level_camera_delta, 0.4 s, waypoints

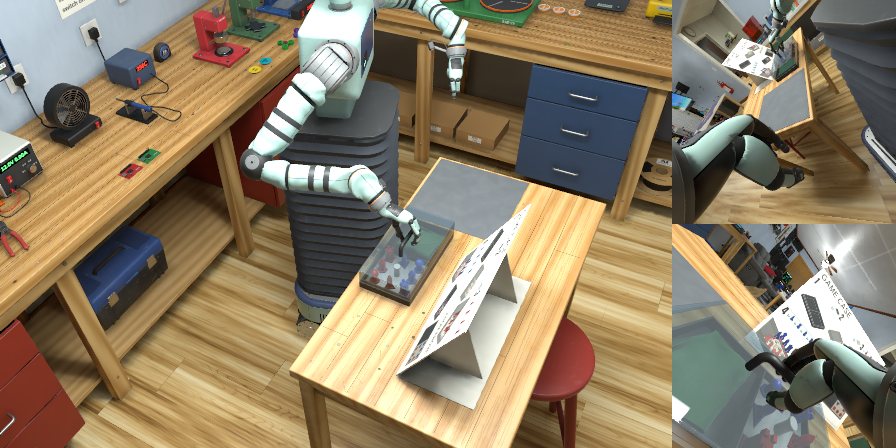R 120 1236 1223, 20 96 -20, 80 -28 -53, 23, tips 11 22 104, 18 57 105, 4 58 105. L 312 1177 1828, 0 100 0, -3 0 100, 16, tips 13 -19 105, 12 -59 105, 5 -36 62. Base. Camera 1320, -4 69 72, 100 6 0

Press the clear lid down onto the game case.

R502502498500500498504t506496501i500500500m500500500 L501500498501501500499t500500500i500500500m500500500 B500500500
